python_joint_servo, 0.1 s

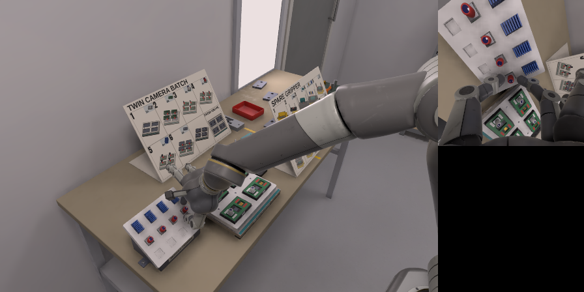R joints -20 18 1 113 -29 22 58, 654 187 100, 52 6 -85, 79 -39 46, 24, tips 0 -25 176, 30 124 157, 0 23 178, -30 122 159. Torso joints 624. Base. Camera 166 517 739, 59 -55 -59, -68 -73 0
arm.servo_j([-0.352, 0.317, 0.012, 1.975, -0.514, 0.384, 1.014])
arm.gripper.move(0.024)
arm.move_thumb(0.000, -0.025, 0.176)
arm.move_index(0.030, 0.124, 0.157)
arm.move_middle(0.000, 0.023, 0.178)
arm.move_ring(-0.030, 0.122, 0.159)
torso.move(0.624)
base.move(0.000, 0.000, 0.000)

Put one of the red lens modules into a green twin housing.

arm.servo_j([-0.353, 0.317, 0.011, 1.975, -0.515, 0.383, 1.014])
arm.gripper.move(0.019)
arm.move_thumb(0.000, -0.021, 0.176)
arm.move_middle(0.000, 0.019, 0.178)
arm.move_ring(-0.030, 0.125, 0.157)
